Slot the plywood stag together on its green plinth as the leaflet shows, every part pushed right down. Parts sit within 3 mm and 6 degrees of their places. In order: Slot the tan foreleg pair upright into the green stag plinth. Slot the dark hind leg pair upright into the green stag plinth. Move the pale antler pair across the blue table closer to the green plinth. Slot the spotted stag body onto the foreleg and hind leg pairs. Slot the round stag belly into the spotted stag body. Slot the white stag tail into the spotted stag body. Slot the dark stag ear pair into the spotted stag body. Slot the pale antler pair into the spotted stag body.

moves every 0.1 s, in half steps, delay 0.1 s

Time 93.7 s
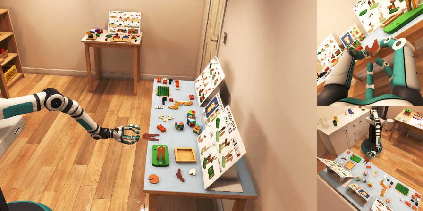C532 R482759580600499497501600500027t500482646i549484647m514519646r487519647l451484647e374677542

hold
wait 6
R523504498
R547510497
R554508495
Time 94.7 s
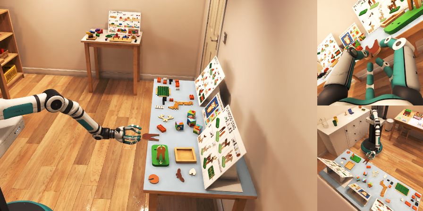C532 R487761580600499496501600500027t500482646i549484647m514519646r487519647l451484647e375681540

R547502497
R534500498
R521500496
R509498497
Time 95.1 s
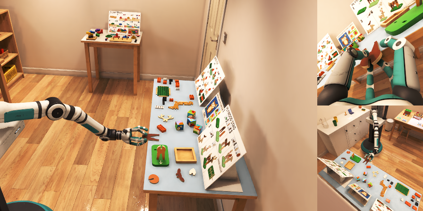C532 R496762579600499496501600500027t500482646i549484647m514519646r487519647l451484647e376689537

R501498499501500501500
hold
R499496499r500500501
Rt500509500m496495500
